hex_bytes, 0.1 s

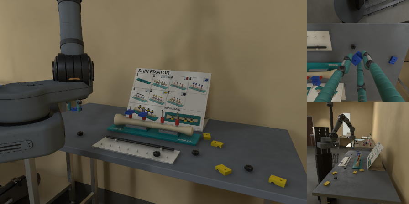R -340 296 1003, -1 100 0, -94 -1 -35, 35. Base. Camera 1273, 1 26 97, 100 -2 0

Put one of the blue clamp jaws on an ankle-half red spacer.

87F6FB7E0806805741C90800800800
